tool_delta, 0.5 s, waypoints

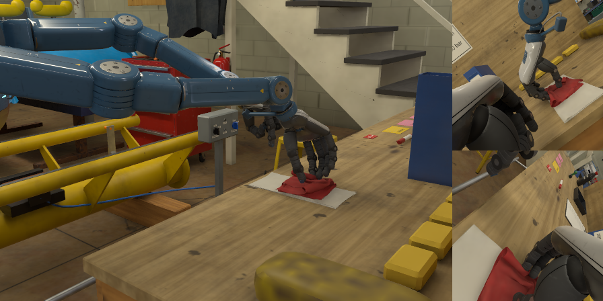R 237 450 1298, 16 93 -32, 69 12 71, 41, tips 21 36 176, 30 98 178, 6 97 177, -18 98 173, -39 101 155. L 144 404 1499, 32 90 -31, -65 44 61, 0, tips 30 -63 114, 30 -74 177, 9 -62 106, -14 -57 94, -31 -55 85. Camera 1345, 0 28 96, 100 1 0

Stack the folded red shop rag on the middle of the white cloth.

R501493499501500499499t500499500i500500500m500500500r500500501l500500500 L500500500t500500500i500500500m500500500r500500500l500500500
